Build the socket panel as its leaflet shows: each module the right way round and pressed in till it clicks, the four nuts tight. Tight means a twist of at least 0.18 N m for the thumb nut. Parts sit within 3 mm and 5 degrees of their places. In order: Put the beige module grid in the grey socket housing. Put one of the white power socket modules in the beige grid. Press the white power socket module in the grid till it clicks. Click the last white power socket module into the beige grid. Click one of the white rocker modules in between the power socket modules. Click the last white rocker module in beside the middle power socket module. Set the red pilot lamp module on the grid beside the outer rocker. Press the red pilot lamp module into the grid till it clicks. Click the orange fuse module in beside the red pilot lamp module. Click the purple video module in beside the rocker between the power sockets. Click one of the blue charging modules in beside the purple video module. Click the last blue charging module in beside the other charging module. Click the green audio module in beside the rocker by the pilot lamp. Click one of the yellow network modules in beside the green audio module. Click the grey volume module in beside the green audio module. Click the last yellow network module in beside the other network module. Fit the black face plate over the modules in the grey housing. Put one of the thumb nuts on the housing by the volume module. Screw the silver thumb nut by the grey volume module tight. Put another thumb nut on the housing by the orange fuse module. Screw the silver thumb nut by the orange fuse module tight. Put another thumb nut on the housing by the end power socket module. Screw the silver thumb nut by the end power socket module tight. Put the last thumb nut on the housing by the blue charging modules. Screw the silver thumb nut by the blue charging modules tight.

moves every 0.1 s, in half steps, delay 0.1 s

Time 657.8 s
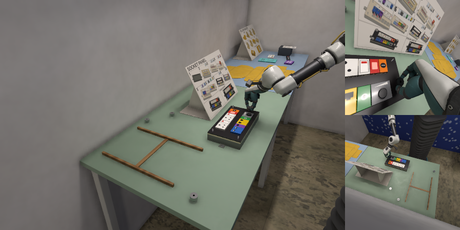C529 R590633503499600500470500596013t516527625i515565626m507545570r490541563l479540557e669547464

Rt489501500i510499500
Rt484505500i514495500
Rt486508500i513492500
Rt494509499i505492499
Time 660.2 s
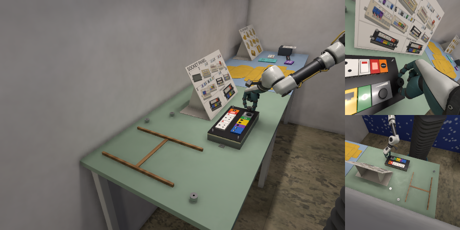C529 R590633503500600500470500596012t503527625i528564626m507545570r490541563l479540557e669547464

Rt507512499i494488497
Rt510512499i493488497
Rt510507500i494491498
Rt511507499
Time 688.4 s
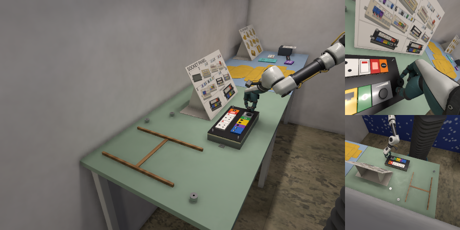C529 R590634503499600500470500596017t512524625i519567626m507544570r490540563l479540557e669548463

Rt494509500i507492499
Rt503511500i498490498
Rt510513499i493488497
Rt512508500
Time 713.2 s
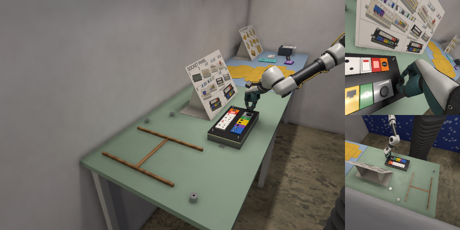C529 R590634502501600500471500596008t516533624i515568626m507544563r490542556l479541551e669549463

R500496498500540500500
R501496496500548500500t501509497i501490497m500501500r500501500l500501500
R501496496500548500500t502505498i500493498m500501501
R501496496500550498500t503506498m500500502r500500501l500500501
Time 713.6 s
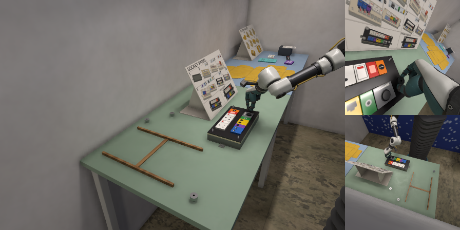C529 R590634502500600500493500600008t514533624i516568626m507544563r490542556l479541551e666555460

R501496496500550498500t503508498i500491498r500500501
R500498498500552498500t504510498i501490498m499500500
R500498498500552500500t504511497i501488497m500500499r500501499l500500499
R500498498502554500500t505512497i501487497
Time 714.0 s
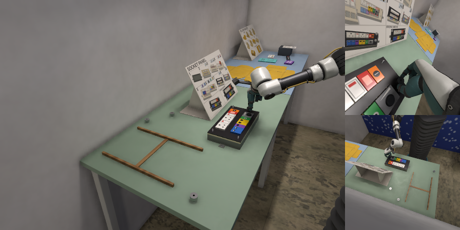C529 R590634502500600499527500596008t514533624i516568625m507544564r490542557l478541552e659564454

R498496498502554500500t505513496m500500499
R498496498500554498500
R498496500500552498500t506513496
R498496500500552500500t507512496
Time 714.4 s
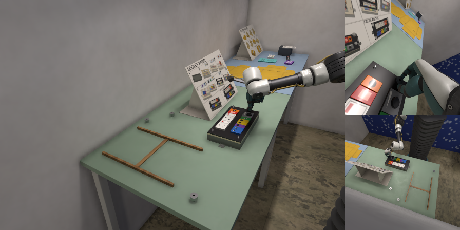C529 R591634502500600500559500581006t513534624i515565625m506545563r490543556l478541551e649568449

R498496500502552500500
R498496500502554500500
R500494500502546500500
R500494502500528500500t509510497i501492498
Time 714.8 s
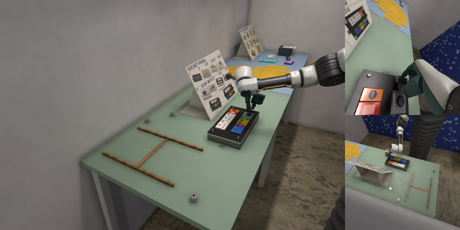C529 R591634501500600499583500556003t512536623i515563625m506545563r490543556l478541551e638569446

Rt504510497i502491497
hold
hold
R500496498500500500500t504508498i501492498
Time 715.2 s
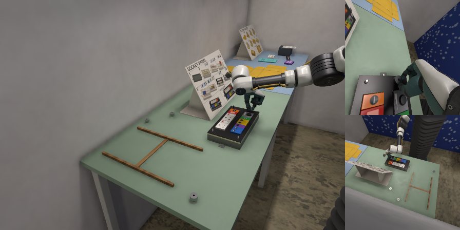C529 R591634501501600498589500545001t512537623i516562624m506544563r490543556l478541551e634569445

Rt504502499i500497499m500500504r500498502l501499503
Rt503493501i499503501m500499505r500499504
Rt503488502i499506501m500499509r500498506l501498507
Rt503488502i499506501m500500505l500499504
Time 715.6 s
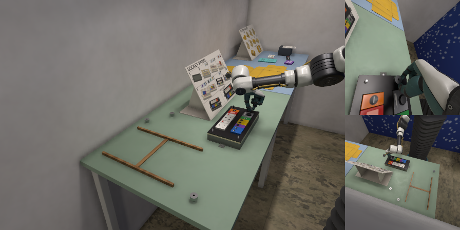C529 R591634500501600498589500545004t513534623i515564625m506544567r490542559l478540554e634569445

Rt502492501m500500503r500500502
Rt500496500i500501500m500500502r500500502l500500502
Rt500497500m500500502r500500502
Rm500500502
Rt500497500m500500502r500500502l501500501
hold
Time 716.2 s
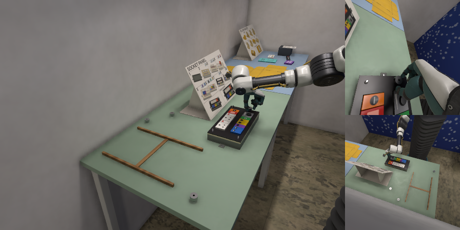C529 R591634501501600498589500545015t515526624i515569625m506543573r490541564l479539559e634569445

hold
hold
Rt499499501
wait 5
R501496496
hold
Rt499499500
hold
hold
R500496498500488500500
R498496498500468500500t499500500
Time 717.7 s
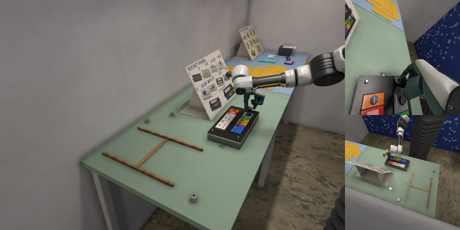C529 R591634501501600498589500545016t515525625i515569625m506543574r490541565l479539559e634569445

R498496498500452500500
R500496498500446500500
R500496500500446500500
R498496500502444500500
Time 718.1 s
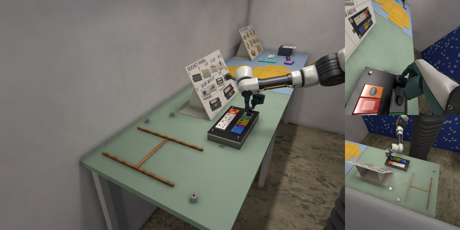C529 R590634501501600498574500567016t515525625i515569625m506543574r490541565l479539559e642569447

R496498499502444500500
R497498497500446500500t501500500i500498500
R498496498500446502500
R498498498500448502500i500496500
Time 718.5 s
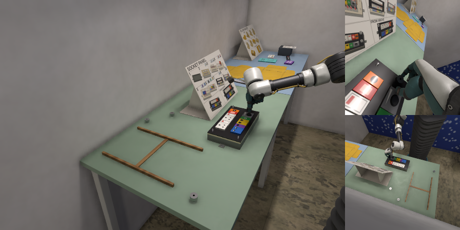C529 R590634501502600499544500590017t515525625i515571626m506543574r490541565l479539559e653568450

R497496497500446500500i501495499
R495496497500452500500
R493496496500468502500i501494499
R490496498500486502500t499500500i502493499
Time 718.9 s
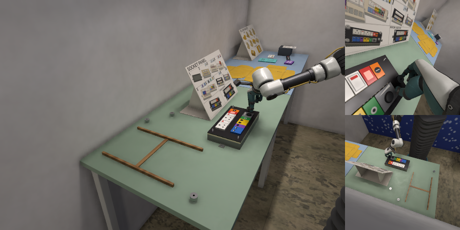C529 R591634501502600500512500599017t516525625i514572626m506543574r490541565l479539559e662562455

Ri502492499
Ri502491499
R495496495i501491498
Ri501490498
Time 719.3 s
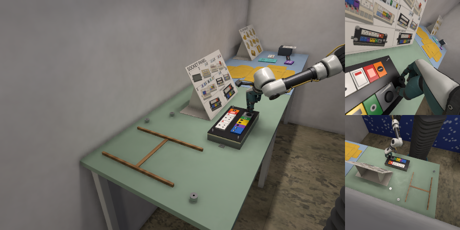C529 R590634501502600500505500600017t515525625i515572626m506543574r490541565l479539559e663560456

hold
Ri502489498
hold
Ri502488497
Rt500502500i501490498
Rt500505500i500496499
R497496497t500505500i500498500
Rt500505500
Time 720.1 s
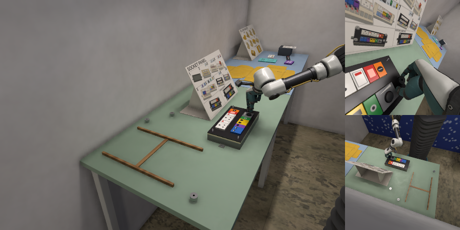C529 R590634501502600500505500600016t515526625i515571626m506543574r490541565l479539559e663560456

R498498500t500505500i501497500
Rt500505500
Rt500505500
Rt500505500
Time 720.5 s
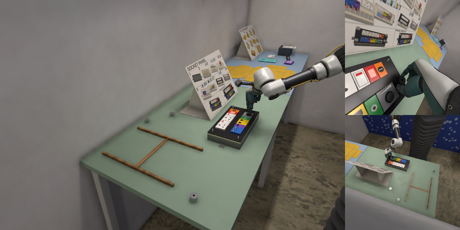C529 R589634501502600500505500600010t515533625i515572626m506543574r490541565l479539559e663561456

Rt500505500
R500496498t500501499i500495499
Rt501506497i501490498m500500499r500500499l500500499
Rt501510496i502486497m500500497r500500497l500500497
Rt501513495i502484496
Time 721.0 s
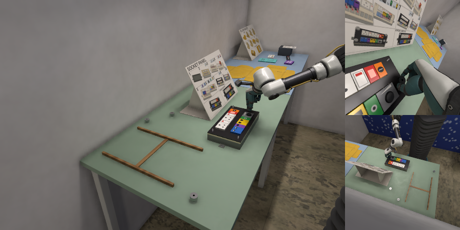C529 R589634501502600500505500600006t515536624i515571626m506543574r490541565l479539559e663561456

Rt501512496m500500497r500500497
Rm500500497r500500497l501501498
Rm500500497l501501498
Rm500500497r500500497l500501498
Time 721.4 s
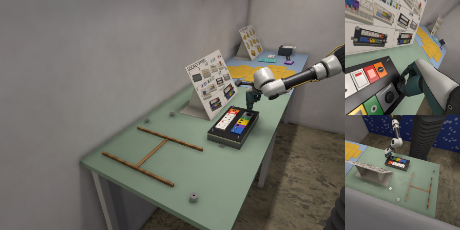C529 R589634501502600500505500600005t515536624i515570626m507543570r490541561l479539556e663561456

hold
Rm500500497r500501497l500500498
hold
Rm500500497r500501498l500501498
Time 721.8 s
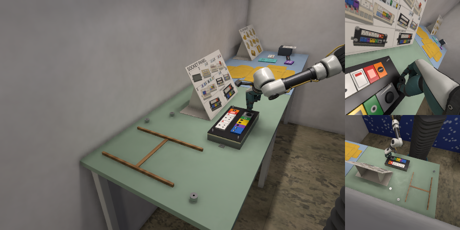C529 R589634501502600500505500600005t515536624i515570625m507543566r490541558l479540553e663561456

hold
hold
Rm500501499r499501499l500501499
hold
R500496498
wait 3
R500496498500504500500
R500496498500522500500
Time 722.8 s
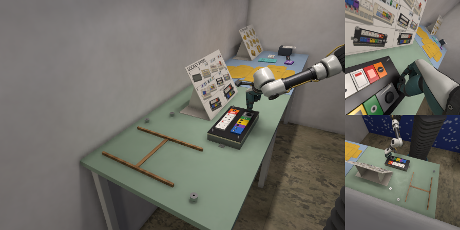C529 R589634502502600500505500600006t515536624i515570625m507544563r490543556l478542551e663561456

R500496498500540500500
R500496498500550500500
R500496498500552498500
R502496498500554498500
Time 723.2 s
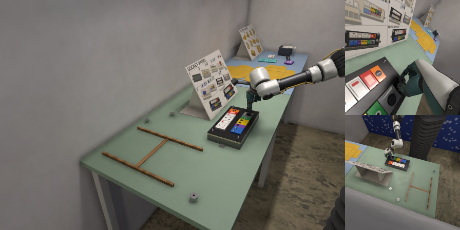C529 R589634502501600499526501597006t513536624i516570625m507544563r490543556l478542551e658565453

R502496498500554498500t506513496i500487497m500501500
R502496498500554500500
R505496497500552498500t508514496
R505498497500540498500
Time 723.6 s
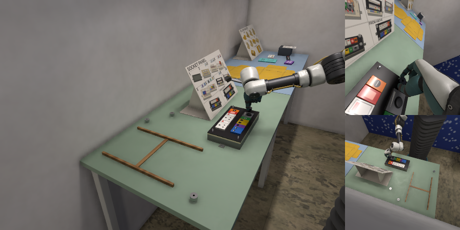C529 R588634503500600499557501582005t514536624i517568625m507545563r490543556l478542551e647569448

R502496498500526498500
R502498498500518500500
R505498497500518500500
R504496499500518500500
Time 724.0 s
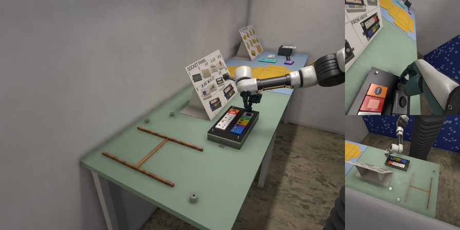C529 R588634503501600499573500569004t514537624i516566625m507545563r490543556l478542551e639570446

R504498499498518498500
R504498499498518498500
R504496499500518500500t506513496i500492498
R503496497500518500500t501510497i500492498
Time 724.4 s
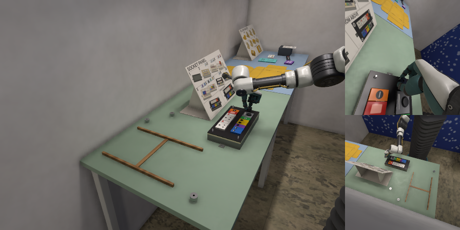C529 R588634504501600499580500560001t518539624i516565625m507545563r490543556l478542551e634569445

R503496497500518500500
R503496497500518500500
R505496497500518500500t499507497i501491497
R505496497498514500500
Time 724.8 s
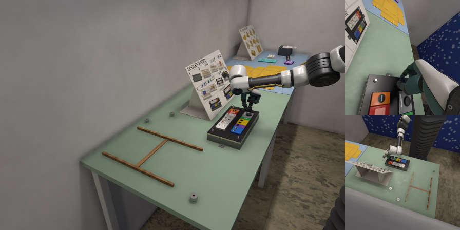C529 R587634504501600499586500551000t518541623i516565625m507545563r490543556l478542551e630568444

Rt498509497i501489497
R503496495
hold
hold
R503494497500500500500t500507498i501492498
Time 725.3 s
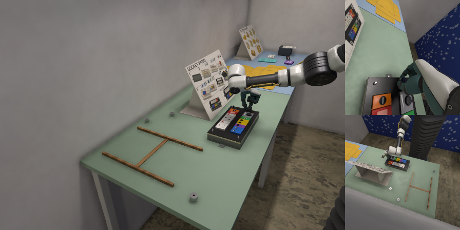C529 R587634504501600498589500546000t517540624i516565625m507545563r490543556l478542551e627567443

Rt500502499i500497499
Rt500499500i500501500
Rt500497500i500503500
Rt500495500i500506500
Rt499486500i499508500m500499505r500500503l501498502
Rt498488500i499506500m500499506r500499504l500499503
